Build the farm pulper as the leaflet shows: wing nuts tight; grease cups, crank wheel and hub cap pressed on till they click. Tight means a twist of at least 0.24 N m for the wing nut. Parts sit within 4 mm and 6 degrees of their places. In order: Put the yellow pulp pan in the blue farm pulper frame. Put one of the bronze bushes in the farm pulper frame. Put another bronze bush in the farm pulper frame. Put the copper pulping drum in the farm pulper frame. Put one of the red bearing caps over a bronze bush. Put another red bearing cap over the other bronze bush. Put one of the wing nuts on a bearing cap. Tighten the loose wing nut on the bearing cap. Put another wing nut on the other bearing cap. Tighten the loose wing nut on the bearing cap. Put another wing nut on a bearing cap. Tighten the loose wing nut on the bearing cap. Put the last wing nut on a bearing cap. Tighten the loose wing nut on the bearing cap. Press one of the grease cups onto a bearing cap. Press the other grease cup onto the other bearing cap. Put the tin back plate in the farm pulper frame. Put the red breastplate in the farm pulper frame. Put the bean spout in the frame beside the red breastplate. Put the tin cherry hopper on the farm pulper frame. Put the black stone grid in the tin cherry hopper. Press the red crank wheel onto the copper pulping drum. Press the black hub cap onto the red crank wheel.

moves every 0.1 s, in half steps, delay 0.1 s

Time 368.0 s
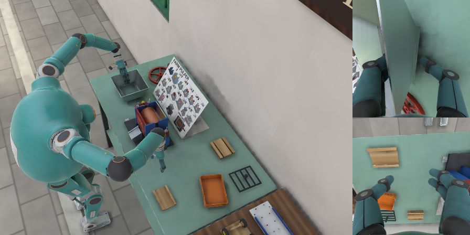C551 R490853461500600500454500589074t500454646i512545647m488545647e456766401 L430887639529577443465564568036t500527645i512474646m488474647e369799630

Lt500495500i500504500m500505500
Lm500505500
Lt500495500i500504500m500505500
Lt500495500i500504500m500505500
Li500504500m500505500
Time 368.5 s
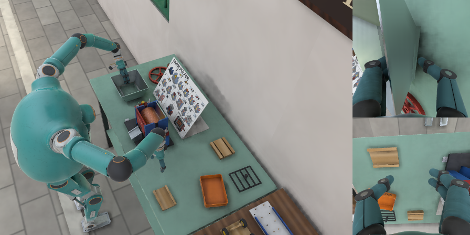C551 R490853461500600500454500589074t500454646i512545647m488545647e456766401 L430887639529577443465564568027t500522645i512478646m488479647e369799630

Lt500495500i500504500m500505500
Lt500496500i500504500m500505500
Lt500496500i500504500m500505500
Lt500496500i500504500m500505500
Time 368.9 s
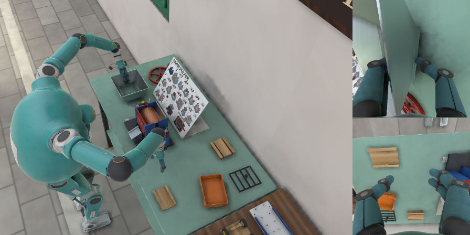C551 R490853461500600500454500589074t500454646i512545647m488545647e456766401 L430887639529577443465564568016t500516645i512482646m488485647e369799630

Lt500496500i500504500m500505499
Lt500501500i500504500m500506500
Lt500501500i500504500m500505500
Li500504500m500505500
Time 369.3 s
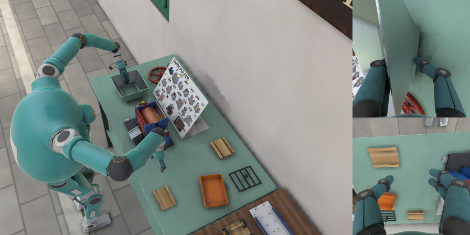C551 R490853461500600500454500589074t500454646i512545647m488545647e456766401 L430887640529577443465564568008t500513646i512487646m488491646e369799630

Li500504500m500504500
Li500504500
Li500504501m500501500
Li500504500m500500499
L500498500t500499500i500500499m500502499
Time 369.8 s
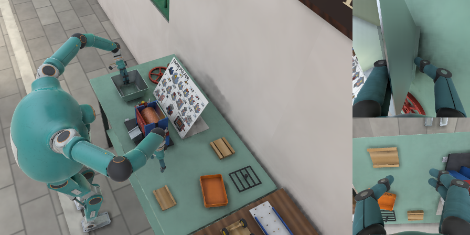C551 R490853461500600500454500589074t500454646i512545647m488545647e456766401 L430887639529577443465564568005t500515646i512492646m488494647e369799630

L500488500t500488495i500507496m500511495
L499474502t500477488i500515491m500519490
L499466502t500471482i500521488m500524486
L501464503t500473484i500519490
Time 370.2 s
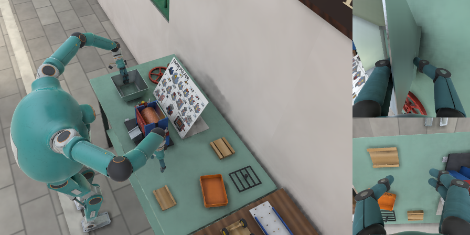C551 R490853461500600500454500589074t500454646i512545647m488545647e456766401 L430885639529577443465564568000t500511644i512495645m488496646e368797631

L502476501i500519490
L500488500i500519489
hold
hold
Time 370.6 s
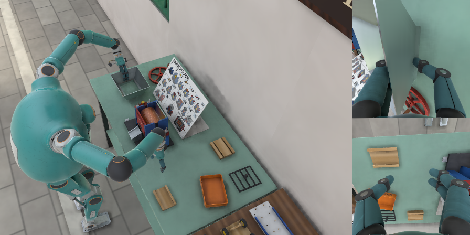C551 R490853461500600500454500589074t500454646i512545647m488545647e456766401 L430880640529577443465564569000t500511644i512496645m488497646e367793631

L506466487496500498500
L512434468
L522414446497500497500
L529412430496502498500
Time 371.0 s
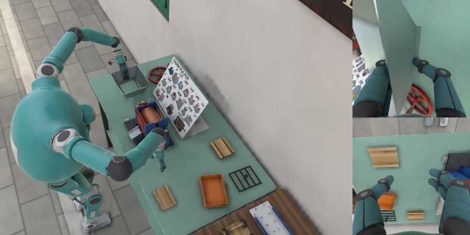C551 R490853461500600500454500589074t500454646i512545647m488545647e456766401 L431873637530577443465564568000t500511644i512496645m488497646e364788631

L534410423495502498500
L536410420
L539412419495500498500
L543416414495500498500
